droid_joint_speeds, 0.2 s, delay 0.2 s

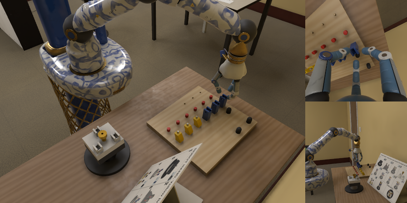R joints -31 52 2 64 -1 64 1, 564 313 99, 0 0 -100, 86 52 0, 35, tips 0 -25 147, 22 13 146, -22 13 147. Torso joints 571. Base. Camera 873 -322 704, -54 45 -71, 66 75 -2

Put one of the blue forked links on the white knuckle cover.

[-0.01, 0.03, 0.00, 0.06, 0.00, -0.09, 0.01, 0.75, 0.000, 0.000, 0.000, 0.000, 0.000, 0.000, 0.000, 0.000, 0.000, 0.000, 0.000, 0.000, 0.00]
